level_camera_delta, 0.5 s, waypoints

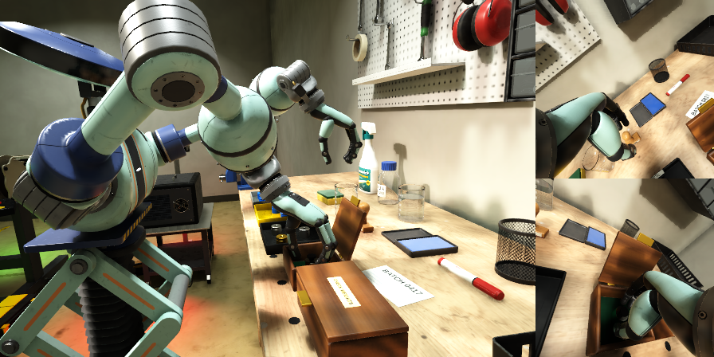R 68 284 604, 0 100 0, 92 0 -40, 35, tips 15 22 124, 21 72 125, 4 72 125, -12 72 122. L 165 118 773, -2 100 0, -100 -2 -3, 35, tips 15 -22 125, 21 -72 125, 4 -72 125, -12 -72 122. Camera 327, -1 20 98, 100 6 0

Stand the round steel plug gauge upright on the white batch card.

R500512500500500500496t500504500i500497500m500498500r500496500 L500500500500500500499t500501500i500500501m500500500
